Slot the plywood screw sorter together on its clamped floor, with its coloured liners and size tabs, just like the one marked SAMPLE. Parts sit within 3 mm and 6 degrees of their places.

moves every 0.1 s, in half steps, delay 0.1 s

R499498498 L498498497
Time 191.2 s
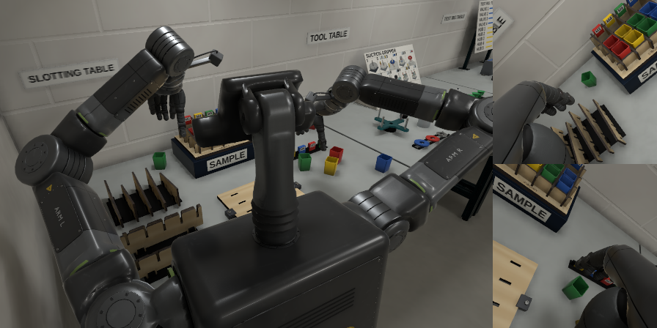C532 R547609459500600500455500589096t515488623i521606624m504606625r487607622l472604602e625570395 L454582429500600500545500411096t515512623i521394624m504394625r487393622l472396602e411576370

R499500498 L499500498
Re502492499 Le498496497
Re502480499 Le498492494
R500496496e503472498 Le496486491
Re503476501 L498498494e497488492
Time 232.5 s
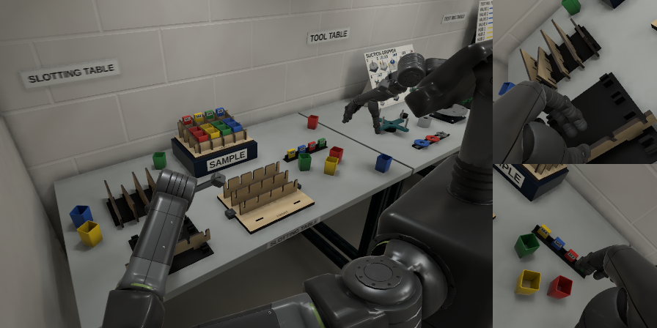C532 R592608482500600500435500576096t515488623i521606624m504606625r487607622l472604602e683564438 L452637388500600500554500416014t515468625i524438626m507439625r490460566l479461560e465602289

L489510490
hold
hold
hold
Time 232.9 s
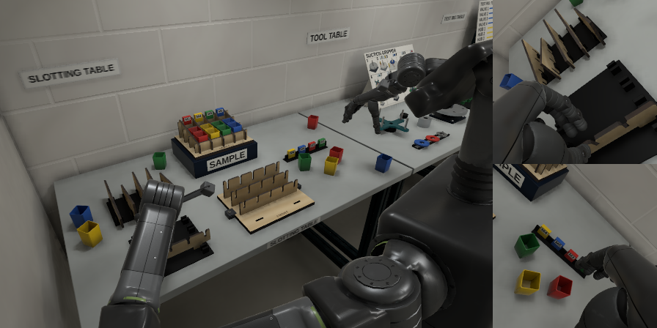C532 R592608482500600500435500576096t515488623i521606624m504606625r487607622l472604602e683564438 L449639386500600500554500416014t515468625i524438626m507439625r490460566l479461560e466603288

L504510502
L505522504
L505530504
L504530502
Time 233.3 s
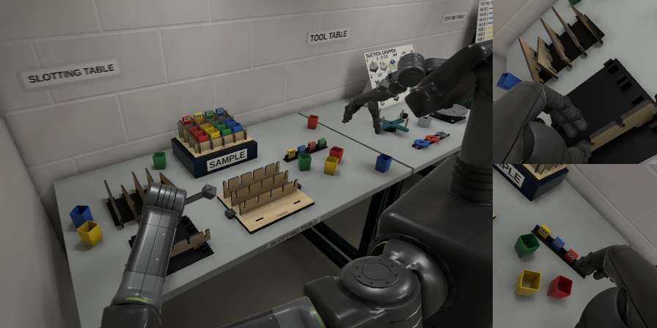C532 R592608482500600500435500576096t515488623i521606624m504606625r487607622l472604602e683564438 L450644387500600500554499416014t515468625i524438626m507439625r490460566l479461560e466604288

L503528501e501500497
L502524499
L499514498501500502500
hold
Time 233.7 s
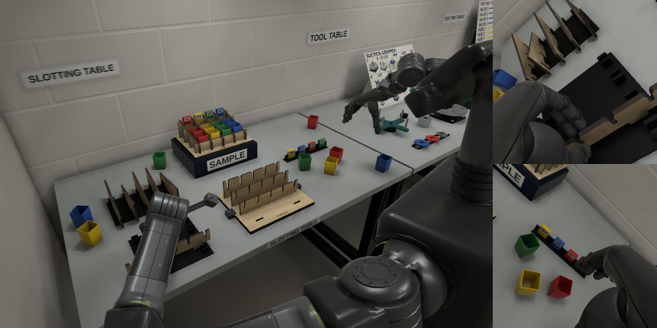C532 R592608482500600500435500576096t515488623i521606624m504606625r487607622l472604602e683564438 L450648387500600500554500416014t515468625i524438626m507439625r490460566l479461560e466604288

hold
hold
Lt500494500i500506500m499505501
Lm499505501
Lt500494500i500507500m500505500
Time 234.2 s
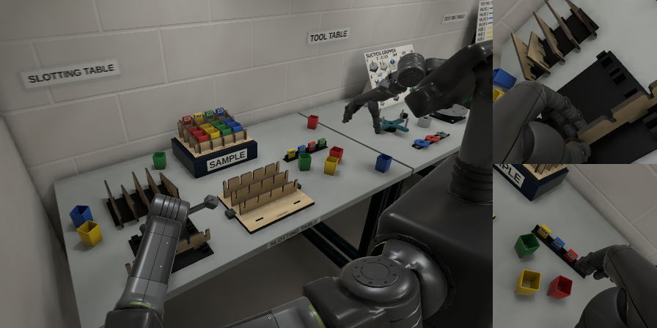C532 R592608482500600500435500576096t515488623i521606624m504606625r487607622l472604602e683564438 L450648387500600500554500416006t515464625i524443626m506442626r490460566l479461560e466604287

Lt500494499i500507499m500507499
Lt500498499i499502499m500502499
L500496500t500490497i498505498m499504498r500500499l500499499
L500482500t502481493i497508497m499507496r500500497l501500497
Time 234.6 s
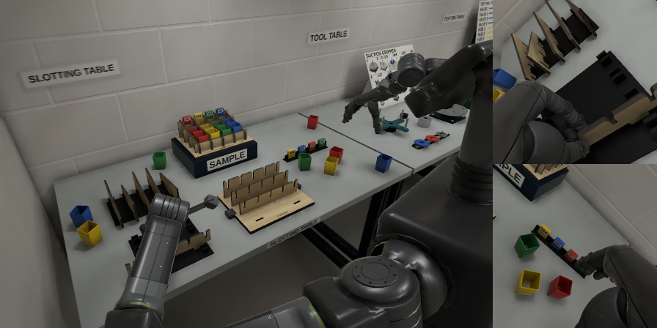C532 R592608482500600500435500576096t515488623i521606624m504606625r487607622l472604602e683564438 L450648387500600500554500416002t515463625i524445626m506445625r490460566l479461560e466604287

L500460500t503476490i497511496m499510495l501500497
L509444503i498512495r500500497l501499497
L522438512501500502500i498513494m499511494r500500497l501500497
L544448524504500502500l500500498
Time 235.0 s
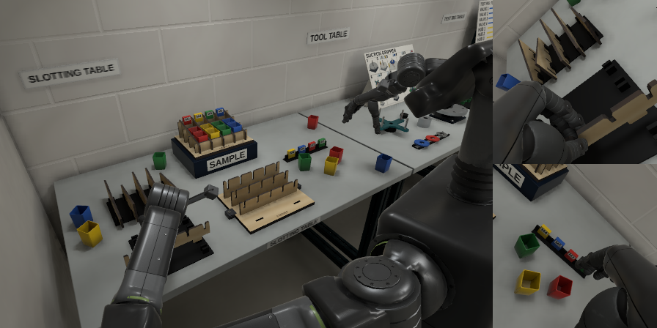C532 R592608482500600500435500576096t515488623i521606624m504606625r487607622l472604602e683564438 L452639388499600500554501416000t515460624i524446626m505445625r490460562l479460556e465602289

L566466536507500503500i497512495r500500497l500500498
L586482549509500506500
L598492556509500506500r500499497l500499498
L605498559509500506500e487508575
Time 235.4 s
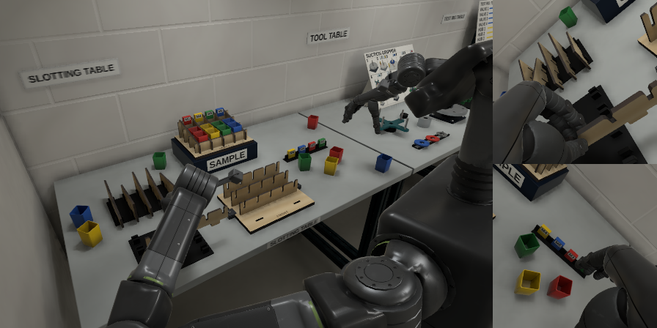C532 R592608482500600500435500576096t515488623i521606624m504606625r487607622l472604602e683564438 L468634397496600506554507416000t515460624i524446626m505446625r490460559l479460553e463603299

L604500557510500505500
L604500557512502507500t502478491r500499498l500499499
L605502559510502505500
L604502557509500506500
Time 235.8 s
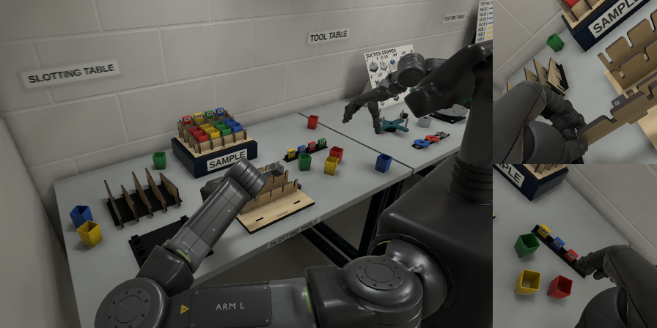C532 R592608482500600500435500576096t515488623i521606624m504606625r487607622l472604602e683564438 L489634410492599513553516417000t515460624i524446625m505446625r490458556l478459552e462606318

L604502557509500506500r499499499l500499499e521512620
L604502557512500507500e533508624
L602502558512500507500e540510621
L600510555510500505500e549516616
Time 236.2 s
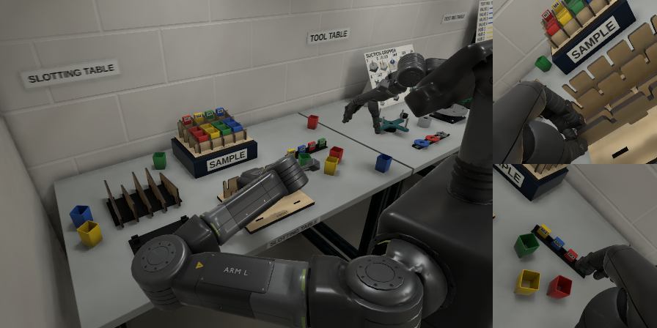C532 R592608482500600500435500576096t515488623i521606624m504606625r487607622l472604602e683564438 L509635422487597520553524418000t515460624i524446625m505446625r490458556l478458551e468609342

L593522552509500506500e555520603
L569536536508500505500e546524571
L534544516
L507538500
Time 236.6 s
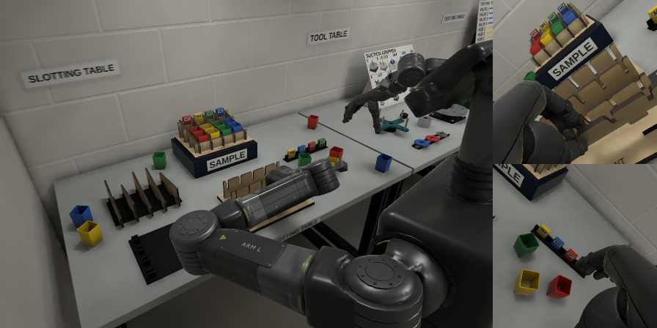C532 R592608482500600500435500576096t515488623i521606624m504606625r487607622l472604602e683564438 L524642430484596524552529420000t515460624i524446625m505446625r490458556l478458551e477613357

L500520496
hold
Li496513495m501510495r500499500
hold
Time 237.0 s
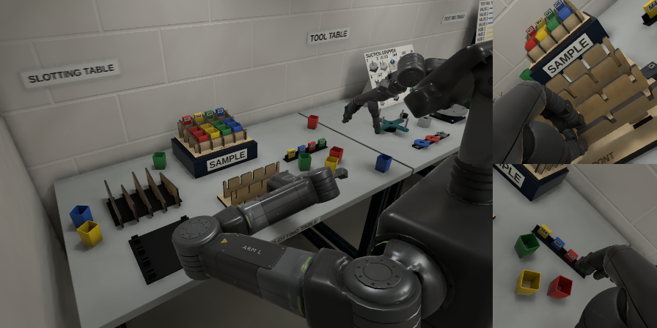C532 R592608482500600500435500576096t515488623i521606624m504606625r487607622l472604602e683564438 L524644430484596525552529420000t515460624i524446626m505446625r490457556l478458551e477615357

L499500498
L499506498502502499500
L500512496503502498500
L501510494
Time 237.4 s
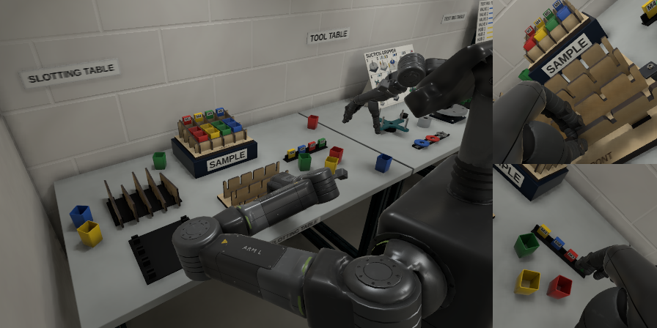C532 R592608482500600500435500576096t515488623i521606624m504606625r487607622l472604602e683564438 L524646430485595526551530419000t515460624i523446626m507446625r490457556l478458551e477616356

L501504494
L503502493
L505502492
L503500491
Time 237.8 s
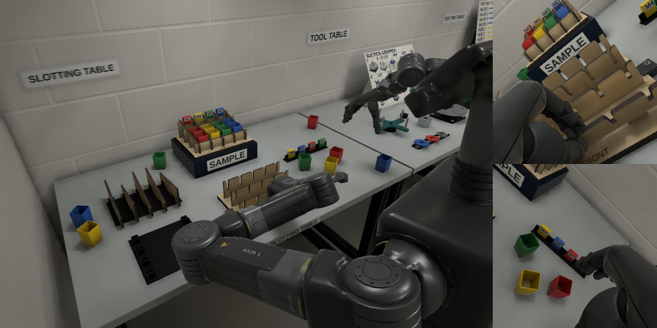C532 R592608482500600500435500576096t515488623i521606624m504606625r487607622l472604602e683564438 L524647429485595526551530420000t515460624i523446626m507446625r490457556l478458551e477617355

L503500493
L499500498493500497500
L496502505486500493500
L492502510480500487500
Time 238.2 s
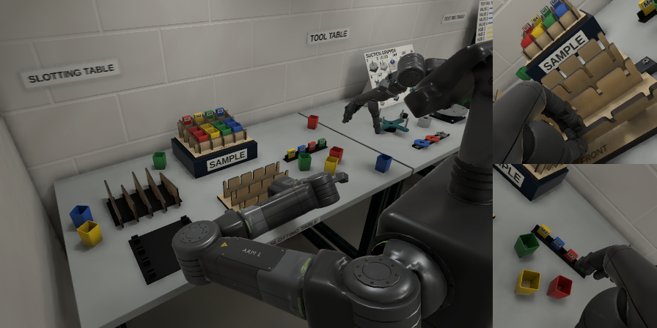C532 R592608482500600500435500576096t515488623i521606624m504606625r487607622l472604602e683564438 L524647430488597521552524418000t515461624i522446626m507446625r490457556l478458551e477617356

L490506514475500483500
L490510514475500483500e503490508
L490510511480500487500
L493508504488500493500
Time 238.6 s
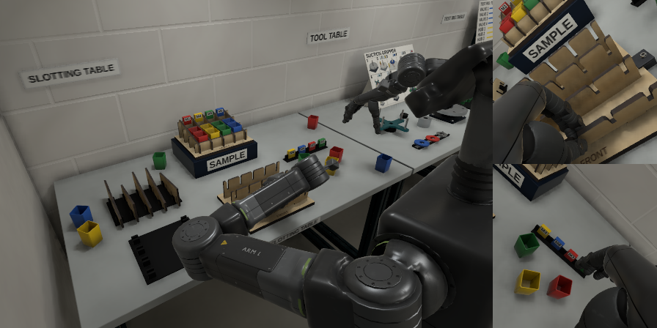C532 R592608482500600500435500576096t515488623i521606624m504606625r487607622l472604602e683564438 L523649432498600506554507416000t515461624i522446626m507446625r490457556l478458551e477615357

L497504499
hold
hold
hold
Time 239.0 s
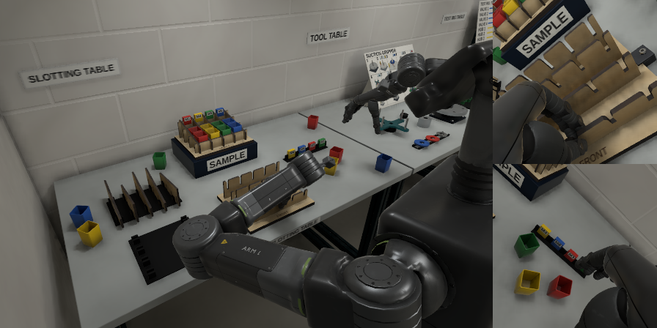C532 R592608482500600500435500576096t515488623i521606624m504606625r487607622l472604602e683564438 L523649432499600505554505416000t515460624i522446626m507446625r490457556l478458551e477615357

L499502498t502483493i499510496m499507497
Lt501494498i500503499m500502499
Lt500501500i500499500m500499500
Lt500501500i499499500m500499500
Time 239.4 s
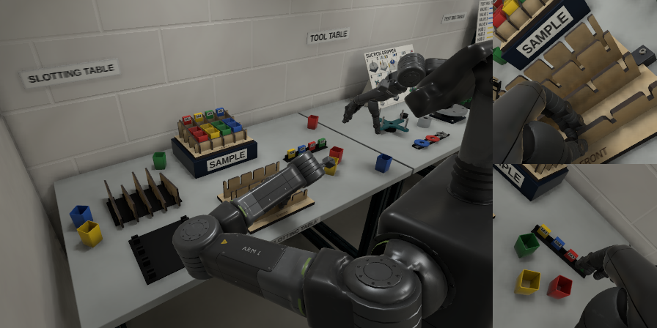C532 R592608482500600500435500576096t515488623i521606624m504606625r487607622l472604602e683564438 L523649432499600505554505416002t515462624i523445626m507445625r490457556l478458551e477615357

Lt500502500i499498500m500498500
Lt500502500i499498500m500498500
Lt500505500i500493500m500494500r500501501l500501501
Lt500505500i501495500m500496500r500501502l500500503
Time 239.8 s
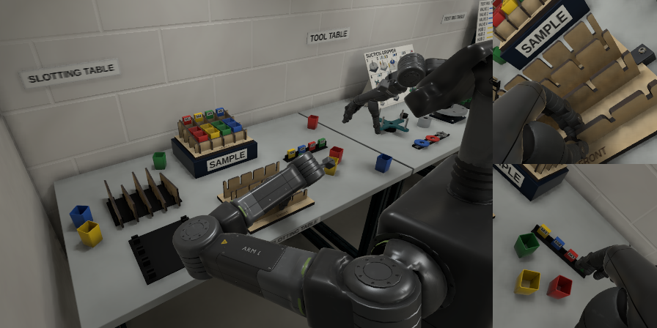C532 R592608482500600500435500576096t515488623i521606624m504606625r487607622l472604602e683564438 L523650432499600505554505416008t515465624i522441626m507441625r490457556l478458551e477615357

Lt500503500r500502506l500501504
Lm499499500r500501504l501502506
L499494498i501500499r500501506
L499478498r500501505l501500502
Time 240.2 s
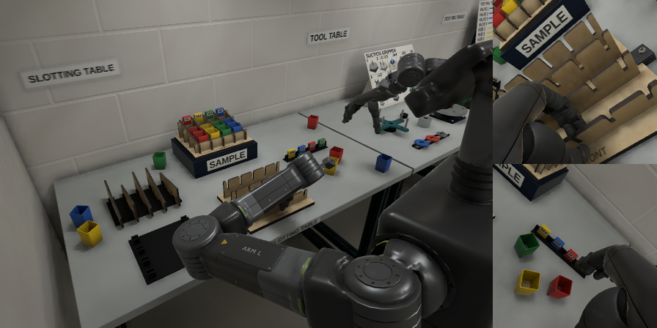C532 R592608482500600500435500576096t515488623i521606624m504606625r487607622l472604602e683564438 L523649432499600505554505416014t515468624i523438626m506439625r490459562l478460557e477615357

L501458497r500501503l500500502
L501434497r500500502
L501414497
L499402498l501501501e502444518
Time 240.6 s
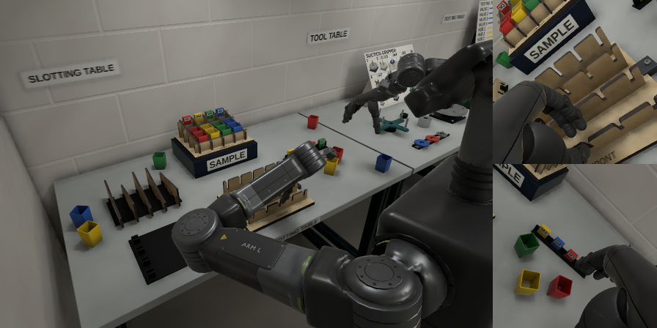C532 R592608482500600500435500576096t515488623i521606624m504606625r487607622l472604602e683564438 L523638432499600505554505416014t515468624i524438625m506438625r490460566l478460559e477610359

L499400498e501436516
L499404498e499420510
L501412497e499408503
L501428497e501414497
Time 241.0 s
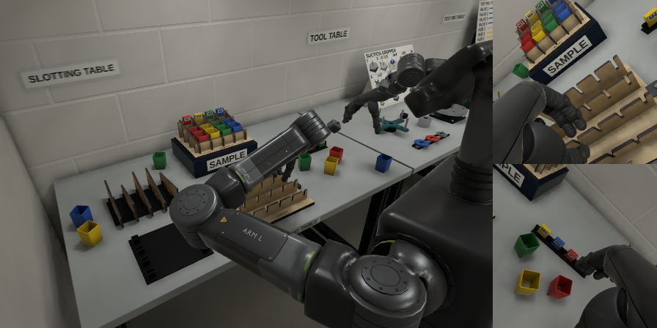C532 R592608482500600500435500576096t515488623i521606624m504606625r487607622l472604602e683563438 L523619432498600505554505416014t515468624i524438625m506438625r490460566l479461560e477594361

L500450496e500446496
L499474498e503476501
L499488498
hold
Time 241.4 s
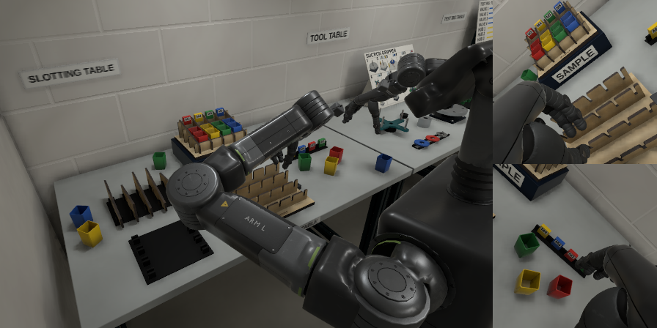C532 R592608482500600500435500576096t515488623i521606624m504606625r487607622l472604602e683564438 L523612432498600505554505416014t515468624i524438625m506438625r490460566l479461560e477587360

hold
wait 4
L500500496
hold
L498498497
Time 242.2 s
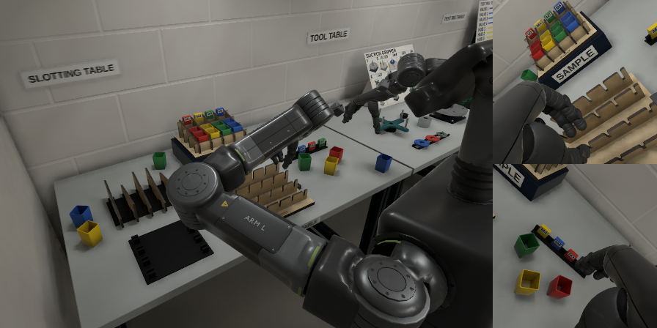C532 R592608482500600500435500576096t515488623i521606624m504606625r487607622l472604602e683564438 L523612432499600505554505416014t515468624i524438625m506438625r490460566l479461560e477587360

hold
hold
L501498497 B503502498
B513508491
B527516482
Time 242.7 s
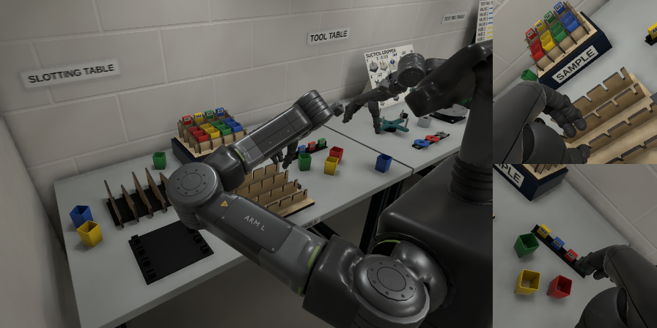C532 R592608482499600500435500576096t515488623i521606624m504606625r487607622l472604602e681563438 L523612433498600505553505415014t515468624i524438625m506438625r490460566l479461560e475587362

B540522474
B547526471
B549527469
B544525471
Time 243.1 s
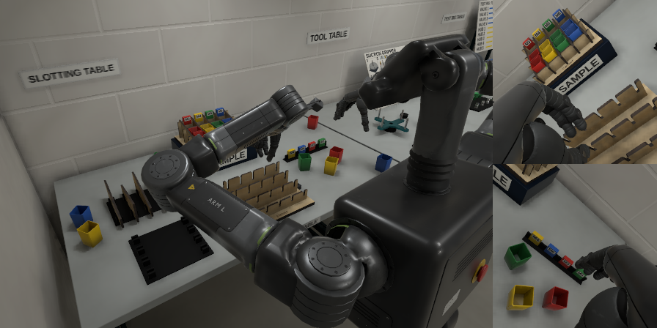C532 R582608490500600500442500581096t515488623i521606624m504606625r487607622l472604602e669563438 L509613446499600505546505411014t515468624i524438625m506438625r490460566l479461560e457587379

B534519477
B521512486
hold
hold
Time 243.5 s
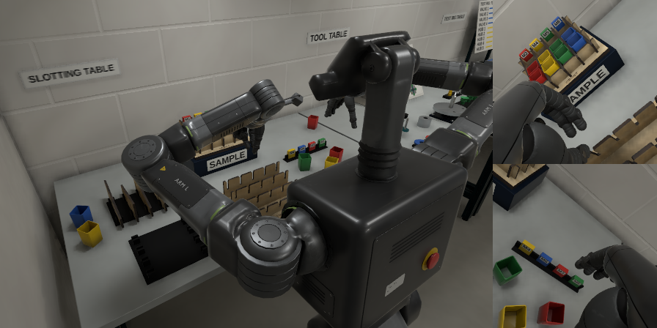C532 R578608494500600500446500584096t515488623i521606624m504606625r487607622l472604602e664564438 L503612454500600505542504409014t515468624i524438625m506438625r490460566l479461560e449587389

hold
hold
hold
hold
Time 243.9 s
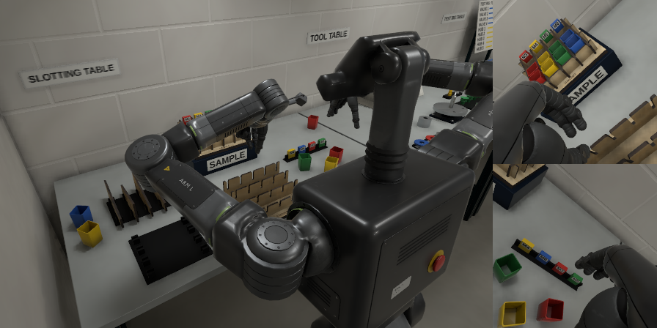C532 R580608494500600500446500584096t515488623i521606624m504606625r487607622l472604602e663563438 L504612453499600505542505409014t515468624i524438625m506438625r490460566l479461560e449587389

hold
hold
hold
hold
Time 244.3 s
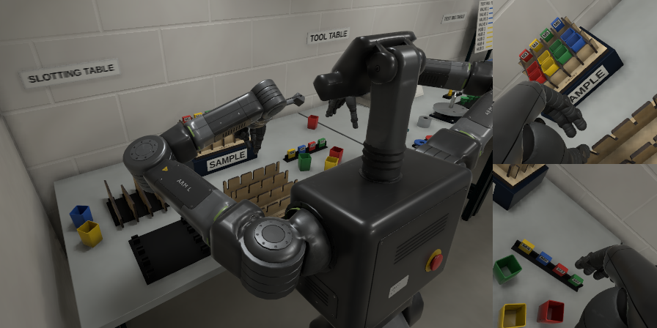C532 R579608494500600500445500584096t515488623i521606624m504606625r487607622l472604602e663564438 L504612453499600505542505409014t515468624i524438625m506438625r490460566l479461560e449587389

L489486502500494500500
L476476506498486501500e502466496
L461480513498476501500e503456493
L449494516498468504500e502458492
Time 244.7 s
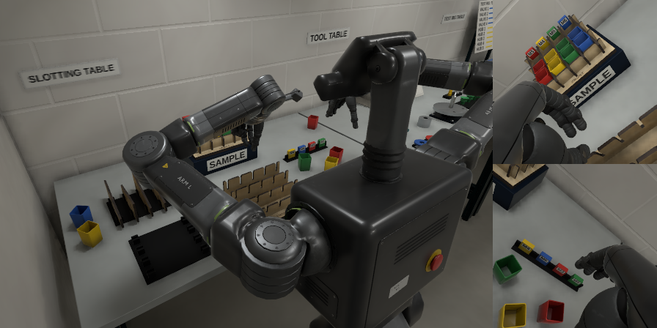C532 R579608494500600500445500584096t515488623i521606624m504606625r487607622l472604602e663564438 L500609455498600504550504413014t515468624i524438625m506438625r490460566l479461560e449582388

L442508521498464504500e503464493
L439514523496462505500e508476502
L439516523495462503500e512474504
L439516523497462502500e513478506
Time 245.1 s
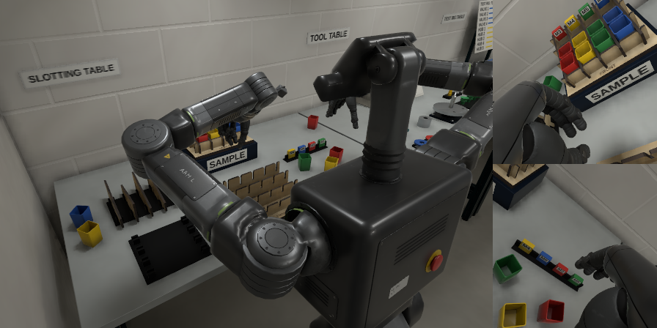C532 R579608494500600500446500584096t515488623i521606624m504606625r487607622l472604602e663564438 L486613460495600499573503432014t515468624i524438625m506438625r490460566l479461560e451576388

L436518520497462502500
L440518517497462502500e515490512
L440520515495462503500e518486512
L442516514495462503500e520490516
